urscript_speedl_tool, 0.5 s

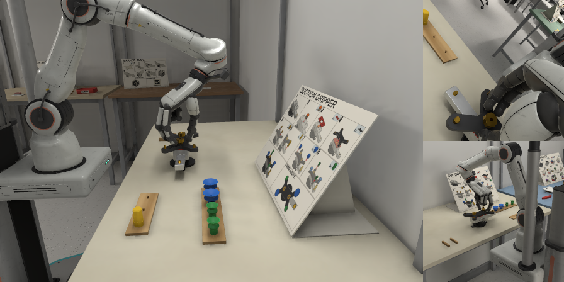R -107 296 936, 0 100 1, -91 1 -41, 34, tips 21 40 177, 34 95 178, 9 95 178, -14 57 87, -31 56 78. Base. Camera 1253, -1 31 95, 100 2 0

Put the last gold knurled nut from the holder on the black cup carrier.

speedl(in_tool([-0.002, 0.001, 0.000, 0.01, 0.00, -2.09]), a=5)
rq_move(195)
set_thumb([0.000, 0.000, 0.000])
set_index([0.000, -0.004, -0.001])
set_middle([0.000, -0.003, 0.000])
set_ring([0.000, 0.000, 0.007])
set_little([-0.001, 0.000, 0.006])
set_base([0.000, 0.000, 0.000])
